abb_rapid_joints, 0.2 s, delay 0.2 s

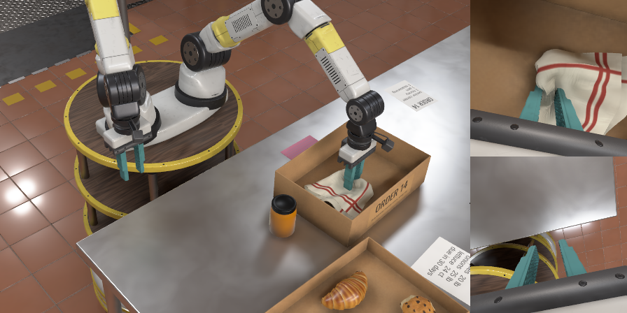R joints 43 -8 18 132 -7 52 -21, 354 -309 143, 0 0 -100, 0 -100 0, 36. L joints 0 41 -6 85 -6 53 4, 672 204 21, 0 0 -100, 7 -100 0, 22. Camera 1466 -942 1281, -57 50 -65, 65 76 1
T_ROB_R: MoveAbsJ [43.4,-8.1,18.0,131.6,-7.2,52.3,-21.1], vmax, fine, tool0;
T_ROB_R: g_MoveTo 36.4;
T_ROB_L: MoveAbsJ [-0.5,41.1,-6.0,85.4,-6.3,53.0,3.9], vmax, fine, tool0;
T_ROB_L: g_MoveTo 22.3;

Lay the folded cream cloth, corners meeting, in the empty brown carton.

T_ROB_R: g_MoveTo 36.9;
T_ROB_L: MoveAbsJ [-0.5,40.8,-6.1,85.6,-6.4,53.1,3.9], vmax, fine, tool0;
T_ROB_L: g_MoveTo 12.2;
